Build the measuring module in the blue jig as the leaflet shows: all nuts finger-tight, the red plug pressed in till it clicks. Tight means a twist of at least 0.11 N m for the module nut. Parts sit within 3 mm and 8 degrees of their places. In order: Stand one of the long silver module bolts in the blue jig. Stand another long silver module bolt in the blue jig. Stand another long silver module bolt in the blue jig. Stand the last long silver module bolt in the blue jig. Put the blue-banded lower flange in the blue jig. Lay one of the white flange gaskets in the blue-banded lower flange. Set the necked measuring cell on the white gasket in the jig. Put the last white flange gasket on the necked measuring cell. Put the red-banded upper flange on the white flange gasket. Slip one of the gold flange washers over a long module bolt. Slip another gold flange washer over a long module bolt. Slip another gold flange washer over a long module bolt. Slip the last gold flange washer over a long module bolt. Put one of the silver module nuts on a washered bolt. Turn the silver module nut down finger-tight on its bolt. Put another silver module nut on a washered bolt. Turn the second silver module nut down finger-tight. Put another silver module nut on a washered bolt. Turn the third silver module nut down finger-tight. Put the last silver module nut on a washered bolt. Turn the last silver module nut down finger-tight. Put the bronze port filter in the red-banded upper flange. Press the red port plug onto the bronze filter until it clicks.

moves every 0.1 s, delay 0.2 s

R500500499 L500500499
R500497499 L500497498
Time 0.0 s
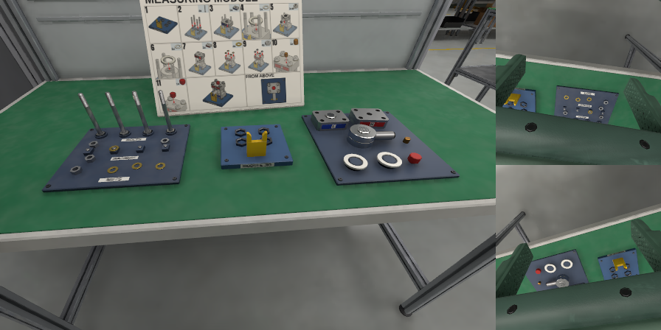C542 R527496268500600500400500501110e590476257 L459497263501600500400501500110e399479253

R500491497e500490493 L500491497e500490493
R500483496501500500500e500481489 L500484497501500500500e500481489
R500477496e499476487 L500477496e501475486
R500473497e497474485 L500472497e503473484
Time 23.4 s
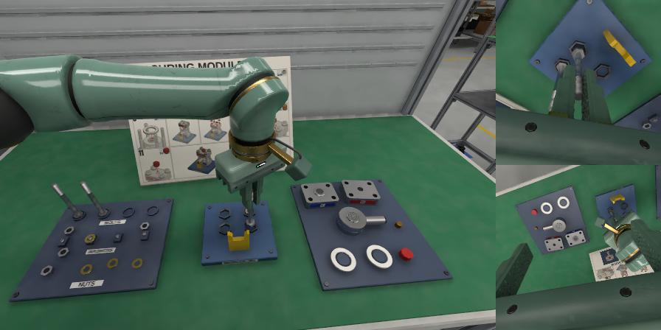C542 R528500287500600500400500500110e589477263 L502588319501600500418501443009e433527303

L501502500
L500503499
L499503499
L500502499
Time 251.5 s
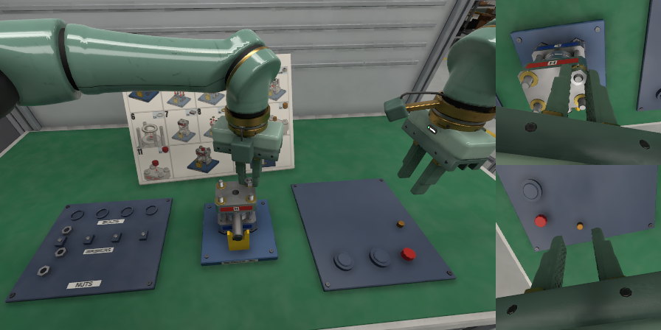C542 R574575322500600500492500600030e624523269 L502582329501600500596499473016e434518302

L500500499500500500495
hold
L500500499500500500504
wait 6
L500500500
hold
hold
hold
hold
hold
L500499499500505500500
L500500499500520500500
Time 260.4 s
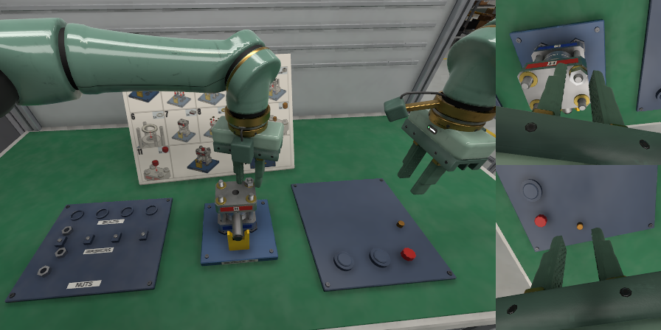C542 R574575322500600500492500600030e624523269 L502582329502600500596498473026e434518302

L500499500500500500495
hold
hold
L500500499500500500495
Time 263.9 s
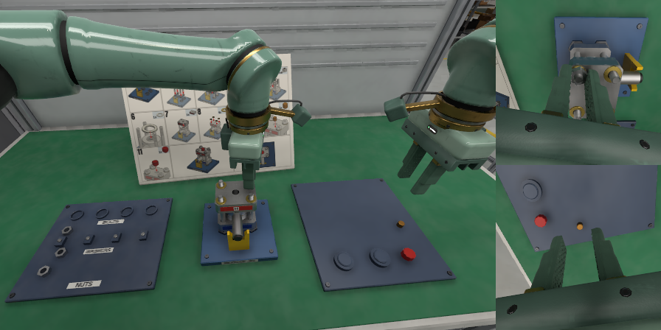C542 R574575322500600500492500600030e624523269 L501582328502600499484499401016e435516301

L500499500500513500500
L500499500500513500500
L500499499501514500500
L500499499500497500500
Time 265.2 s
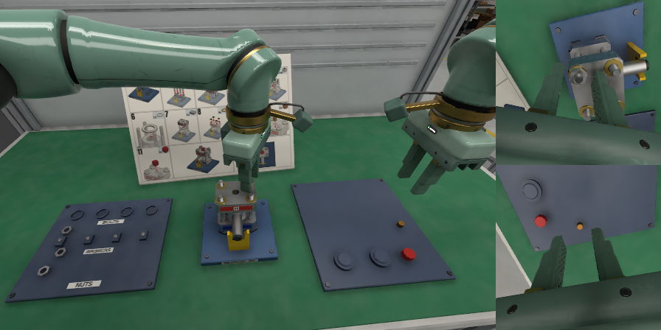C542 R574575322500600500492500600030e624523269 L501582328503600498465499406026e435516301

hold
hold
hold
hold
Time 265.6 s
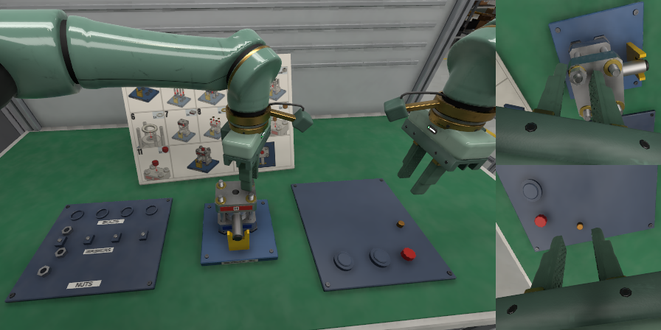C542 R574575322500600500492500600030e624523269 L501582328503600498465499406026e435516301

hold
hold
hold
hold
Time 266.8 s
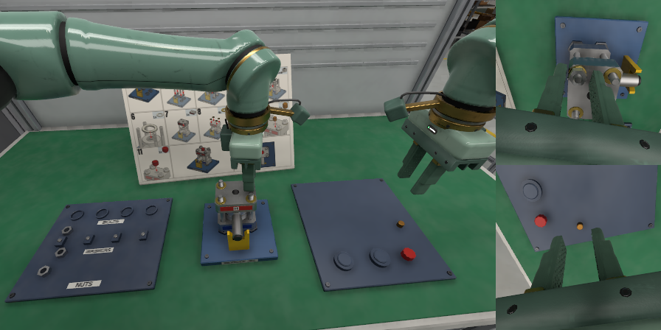C542 R574575322500600500492500600030e624523269 L501582328503600499496499400026e434516301

L501499499500484500500
hold
L499500499
hold
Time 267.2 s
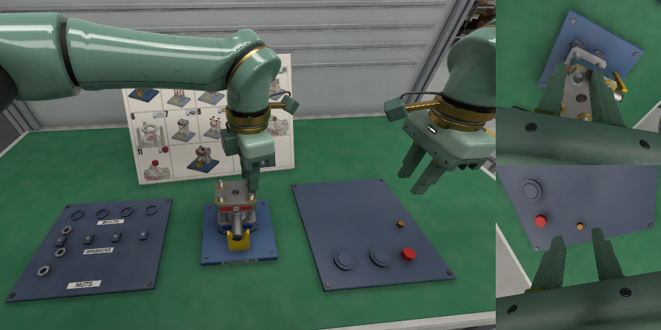C542 R574575322500600500492500600030e624523269 L502582328502600499533498406026e434516301

hold
hold
hold
L500499499500500500473
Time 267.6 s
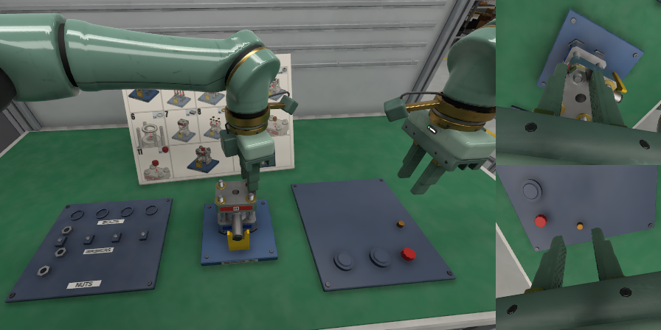C542 R574575322500600500492500600030e624523269 L501583328503600499533499406026e434517301

hold
L500499499
hold
hold
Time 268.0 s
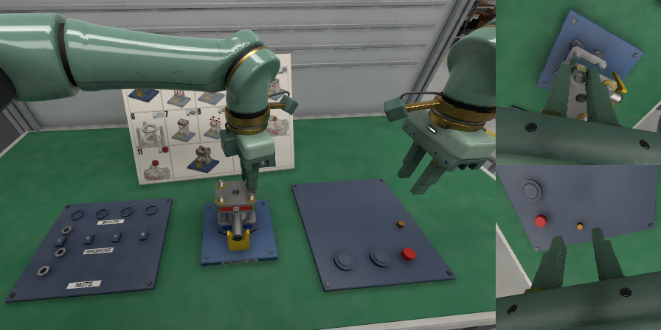C542 R574575322500600500492500600030e624523269 L501582328503600499533499406018e434517301

hold
hold
hold
hold
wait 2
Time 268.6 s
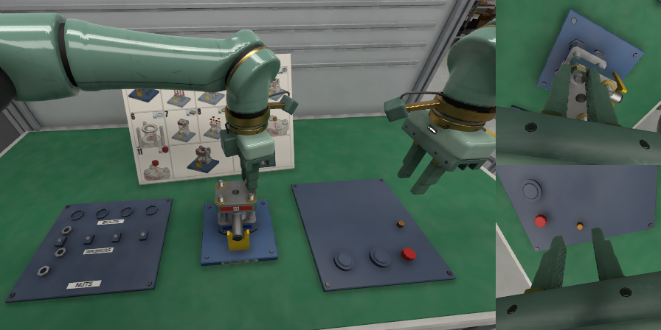C542 R574575322500600500492500600030e624523269 L501582328503600500533499406018e434516301

hold
hold
hold
hold
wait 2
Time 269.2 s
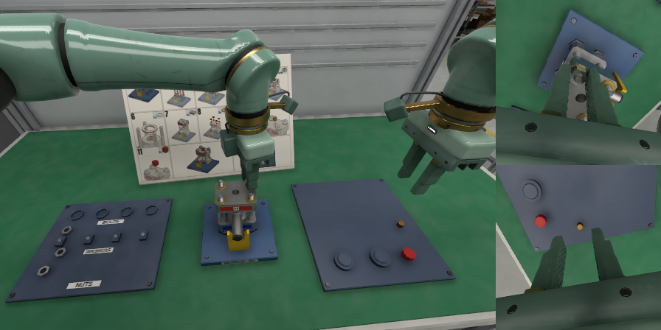C542 R574575322500600500492500600030e624523269 L501582328503600500533499406018e434517301

hold
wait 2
L500499499500502500500
L500499499500506500500
L500499499500509500500
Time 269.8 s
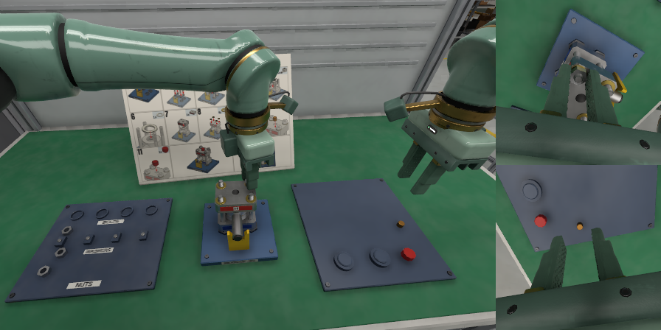C542 R574575322500600500492500600030e624523269 L501582328503600500533499406018e434516301

L500499499500511500500
L500499499500511500500
L500499499500511500500
L500499499500511499500
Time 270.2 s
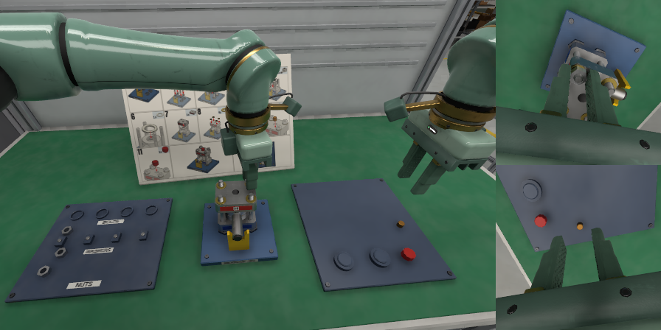C542 R574575322500600500492500600030e624523269 L501582328502600499522499403018e434516301

L499499499500508499500
L499499499501505500500
L500499499501504500500
L500499499500504500500
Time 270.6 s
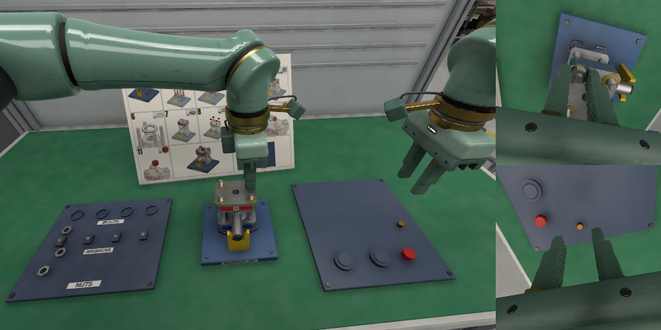C542 R574575322500600500492500600030e624523269 L501582328503600499509498400018e434516301

L500499499500505500500
L500499499500505500500
L500499499500504500500
L500499499500504500500
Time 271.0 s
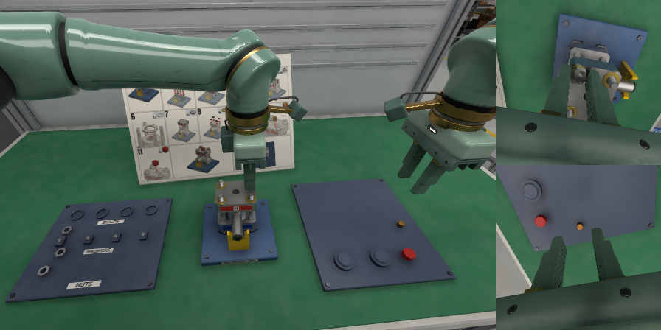C542 R574575322500600500492500600030e624523269 L501582328503600499503499400018e434516301

L500499499500499500500
hold
hold
hold
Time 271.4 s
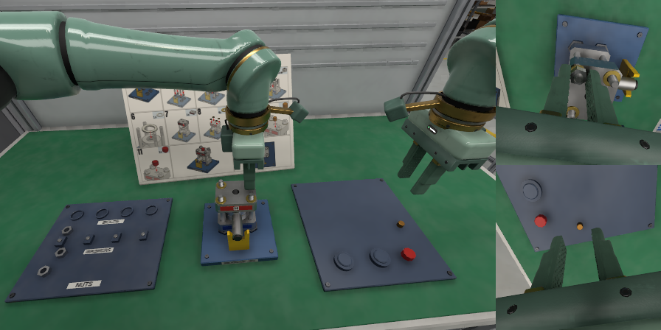C542 R574575322500600500492500600030e624523269 L501582328503600499500499400018e434516301

hold
L500499499500500500515
L500499499500501500509
hold
L500500500500500500500
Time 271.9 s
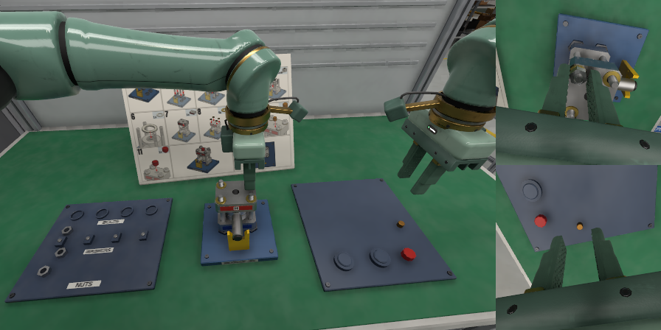C542 R574575322500600500492500600030e624523269 L501582328503600499501499400033e434516301

hold
hold
hold
hold
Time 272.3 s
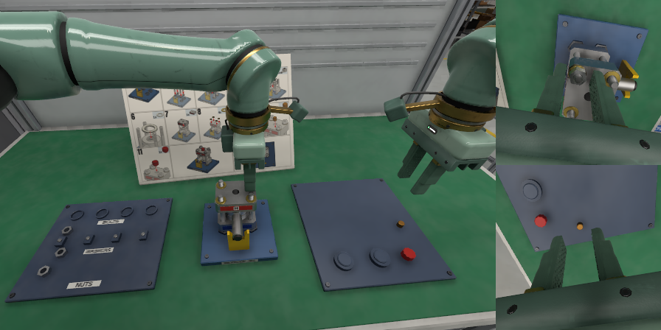C542 R574575322500600500492500600030e624523269 L501583328503600499501499400027e435516301

hold
hold
hold
hold
hold
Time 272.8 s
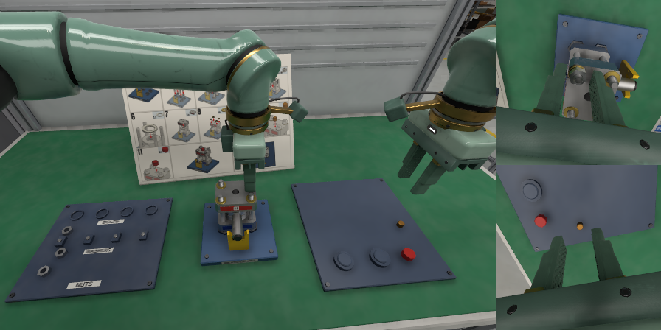C542 R574575322500600500492500600030e624523269 L501583328503600499501499400027e435516301

hold
hold
hold
hold
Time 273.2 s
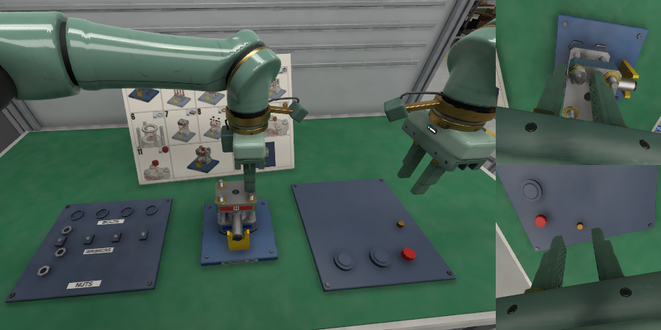C542 R574575322500600500492500600030e624523269 L501583328503600499501499400027e435516301

L499494499
L499487499501500501500
L499481499
L497479498501500501500
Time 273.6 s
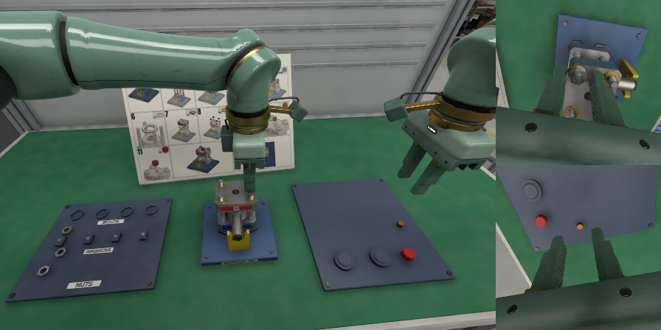C542 R574575322500600500492500600030e624523269 L501582328503600499501499400027e434516301

L491482497501501501500
L484488494
L476494491500502501500
L471499489500503501500
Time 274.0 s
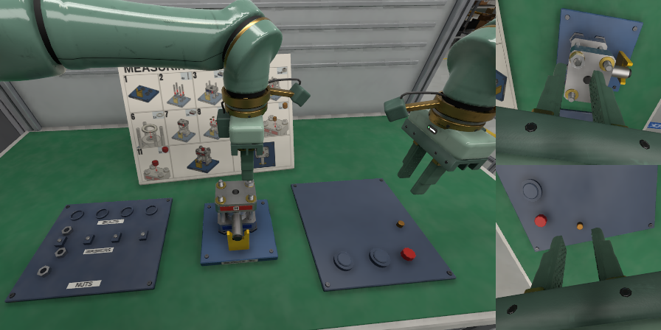C542 R574575322500600500492500600030e624523269 L499574328501600501500501400027e433511299

L465502487500503500500
L459503485499503500500
L455503483499504500500
L453504483500504501500
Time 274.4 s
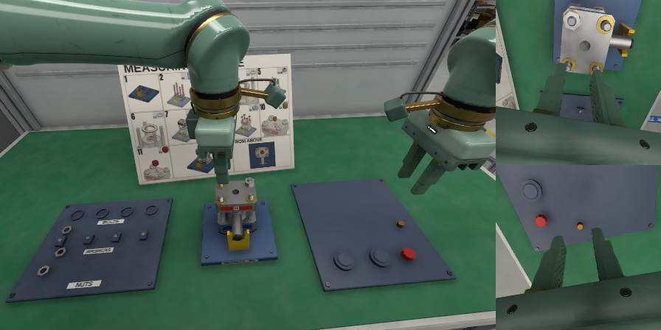C542 R574575322500600500492500600030e624523269 L487573324501600501497501400027e421509296

L452504483500504501500
L452503483499504501500
L452503483499504500500
L452503482499504500500
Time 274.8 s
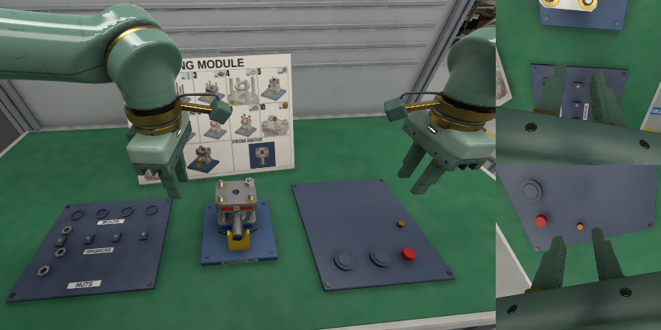C542 R574575322500600500492500600030e624523269 L468575317501600502491502400027e402510288

L452503482500504501500
L452504483500504501503
L452503482499504501500
L452502481499504501500
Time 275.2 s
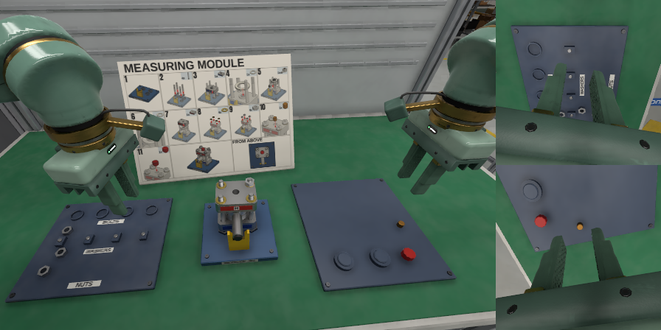C542 R574575322500600500492500600030e624523269 L447576310501600501485502401027e384513275

L453502482500504501496
L454504484500504501500
L456508485499504501500
L458513486499503501500
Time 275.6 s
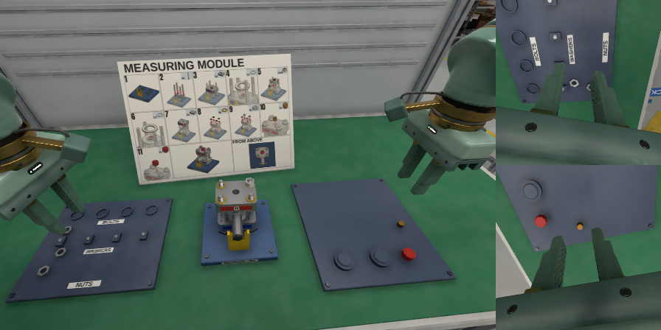C542 R574575322500600500492500600030e624523269 L427577302501600501479502402026e370520257

L466521488499502501500
L475528491500502501500
L486531495
L495531498
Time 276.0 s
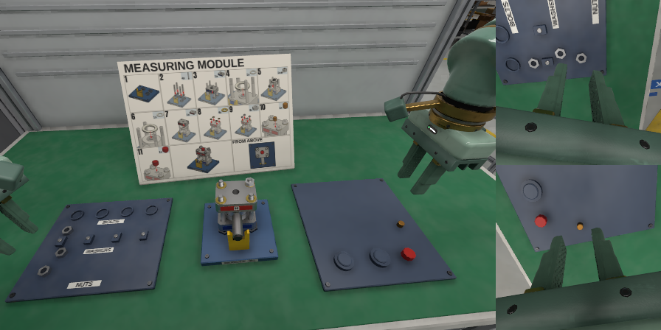C542 R574575322500600500492500600030e624523269 L410583297502600501474501403026e363532241

L500530499
L500528500
L500522500
L499514500
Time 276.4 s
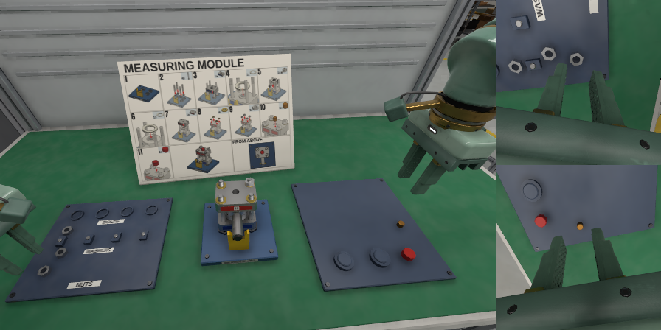C542 R574575322500600500492500600030e624523269 L406597295501600501473501404026e362537238

L500506500
L500502500500500500500
hold
hold
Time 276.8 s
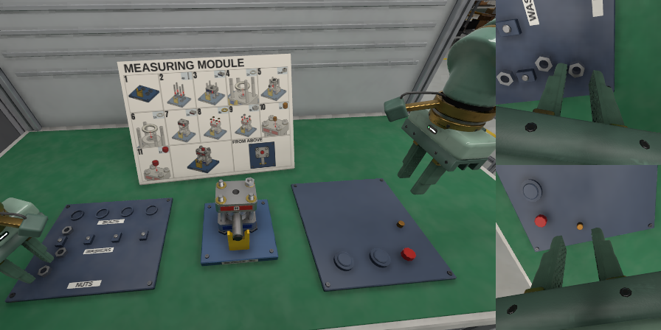C542 R574575322500600500492500600030e624523269 L406604296501600501473501404026e362538239

hold
L500501500
L500502500
L500503500
L500503501
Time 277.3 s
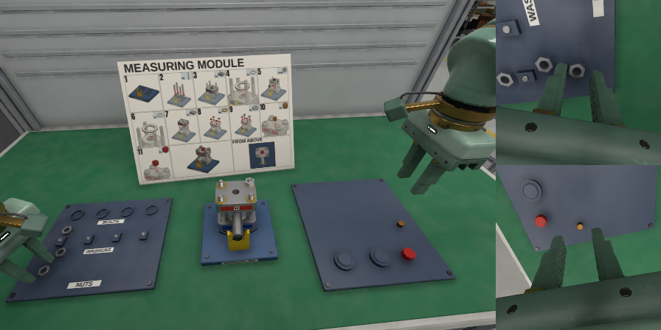C542 R574575322500600500492500600030e624523269 L406604296501600501473501404026e362538239

L500503501
L500503500
L500504500
L500504500
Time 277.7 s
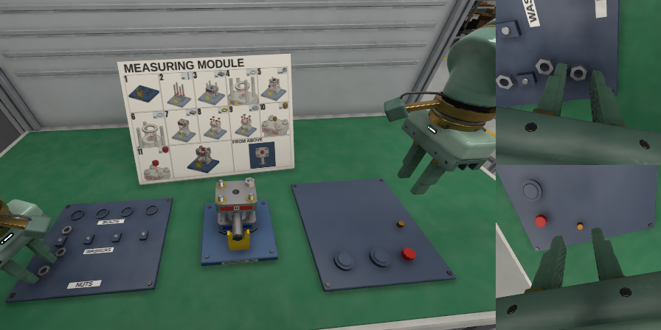C542 R574575322500600500492500600030e624523269 L406605296501600501473501404026e363538240

L500503500
L500502500
hold
hold
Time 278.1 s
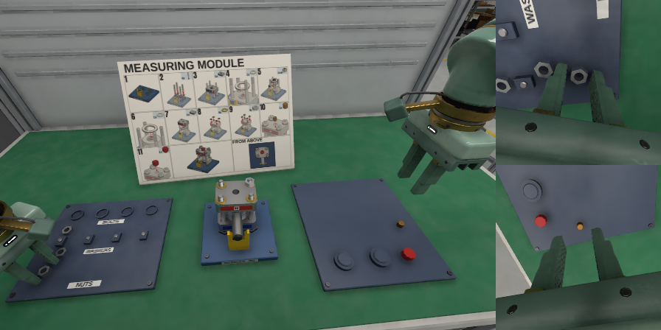C542 R574575322500600500492500600030e624523269 L406607296501600501473501404026e363538240

L500500499
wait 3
L500500500500500500474
hold
hold
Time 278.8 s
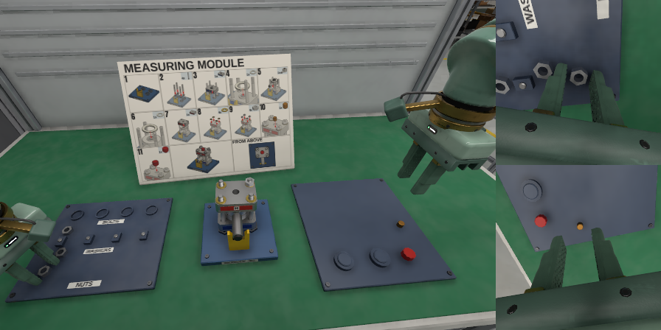C542 R574575322500600500492500600030e624523269 L406608296501600501473501404026e363538240

hold
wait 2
L500494500
L500488500
L500485499
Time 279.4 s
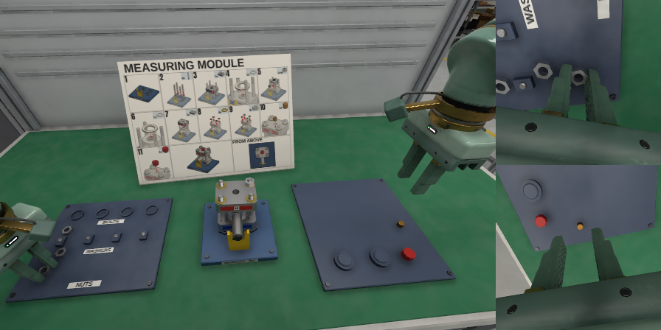C542 R574575322500600500492500600030e624523269 L406608296501600501473501404016e363538241

L500484499500499501500
L501483499500498501500
L501481500500497500500
L500477500500494500500
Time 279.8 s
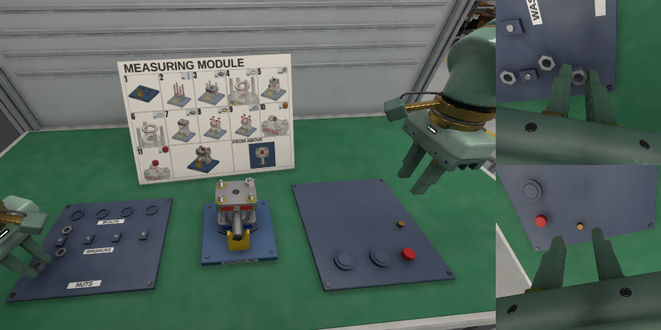C542 R574575322500600500492500600030e624523269 L406602296500600501473501404016e362538240

L500472500500492500500
L501465500500490500500
L505460502499488500500
L515462504499486500500
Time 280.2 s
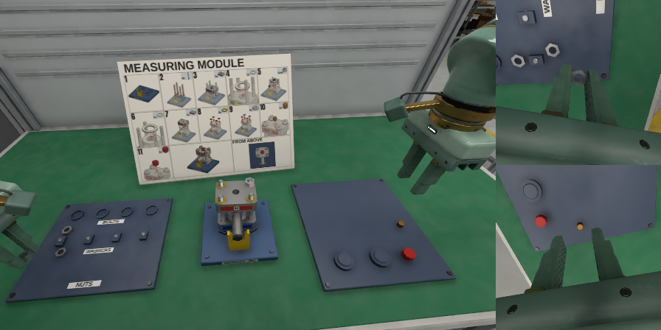C542 R574575322500600500492500600030e624523269 L406592296500600501481501402016e362536239

L526467506500486500500
L536478509500487500500
L542489511500488500500
L545496513500489499500
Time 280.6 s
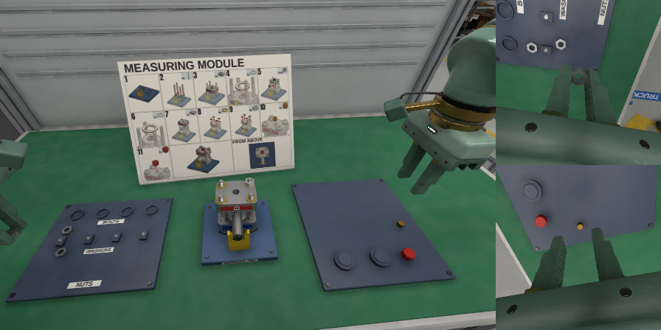C542 R574575322500600500492500600030e624523269 L413576298500600501501501400016e364529245

L547498513500490499500
L547499512500490499500
L547500512501490499500
L547500513501490499500
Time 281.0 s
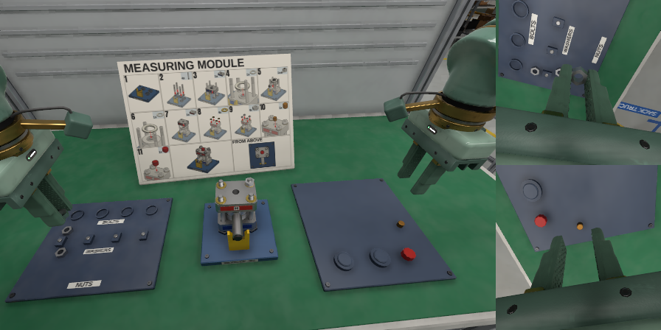C542 R574575322500600500492500600030e624523269 L431573303499600500518500402016e373520262

L547499514501490499500
L547498513501490499500
L547499512500490499500
L547499513500490499500
